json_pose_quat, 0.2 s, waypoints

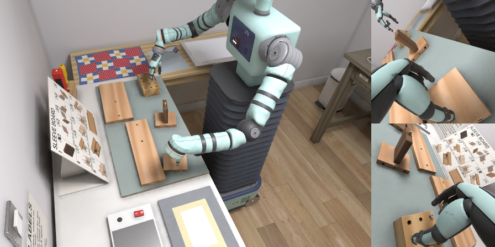R 407 -211 982, -1 4 -100, 78 62 2, 39, tips 13 3 105, 13 73 105, 5 36 63. L 465 267 915, -2 -1 -100, 19 98 -1, 41, tips 13 -2 104, 13 -73 105, 5 -37 62. Base. Camera 746 980 1867, -29 -65 -70, -93 36 5
{"right": {"position": [0.407, -0.211, 0.982], "rotation": [0.011, -0.435, -0.900, -0.016], "gripper": 0.039, "thumb": [0.013, 0.003, 0.105], "index": [0.013, 0.073, 0.105], "middle": [0.005, 0.036, 0.063]}, "left": {"position": [0.465, 0.267, 0.915], "rotation": [0.009, -0.093, -0.996, 0.006], "gripper": 0.041, "thumb": [0.013, -0.002, 0.104], "index": [0.013, -0.073, 0.105], "middle": [0.005, -0.037, 0.062]}, "base": [0.000, 0.000, 0.000]}

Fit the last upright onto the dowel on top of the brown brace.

{"right": {"position": [0.405, -0.189, 1.002], "rotation": [0.023, -0.488, -0.872, -0.032], "gripper": 0.025, "thumb": [0.013, 0.014, 0.105], "index": [0.013, 0.061, 0.105]}, "left": {"position": [0.466, 0.275, 0.919], "rotation": [0.020, -0.037, -0.999, 0.014], "gripper": 0.025, "thumb": [0.013, -0.014, 0.104], "index": [0.013, -0.062, 0.105], "middle": [0.005, -0.036, 0.063]}}
